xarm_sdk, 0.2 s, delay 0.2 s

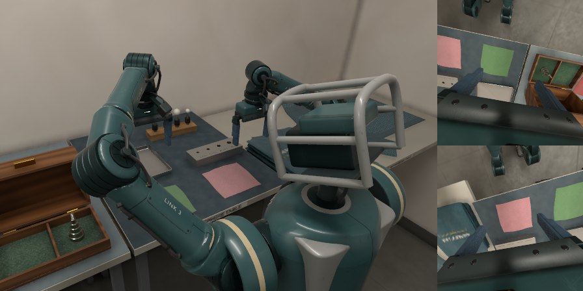R 406 -96 213, 0 0 -100, 0 100 0, 110. L 414 247 272, 0 0 -100, 0 100 0, 110. Base. Camera -296 505 718, 71 -48 -51, -54 -84 5
right.set_servo_cartesian([405.9, -96.2, 212.8, -180.0, -0.1, -180.0])
right.set_gripper_position(850)
left.set_servo_cartesian([413.5, 247.3, 272.0, -180.0, 0.0, -179.9])
left.set_gripper_position(850)
base.move(0.0, 0.0, 0.0)

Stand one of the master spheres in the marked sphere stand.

right.set_servo_cartesian([405.1, -96.7, 213.1, -180.0, 0.0, -180.0])
left.set_servo_cartesian([412.7, 246.8, 272.6, -180.0, 0.0, -179.9])
base.move(95.3, 30.1, -0.1)
